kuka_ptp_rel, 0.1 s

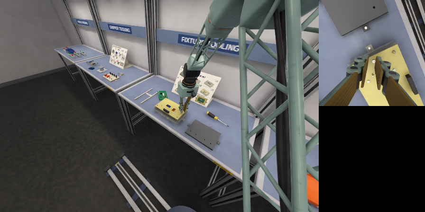R joints -27 38 106 0 36 167, 697 340 973, 0 0 -100, -65 76 0, 18. Torso joints 155. Camera 54 246 1590, 66 32 -68, 43 -90 0

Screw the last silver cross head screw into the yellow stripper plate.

PTP_REL {A1 0.38, A2 -0.27, A3 0.36, A4 0.03, A5 -0.25, A6 -6.19}
GRIP(17.0)
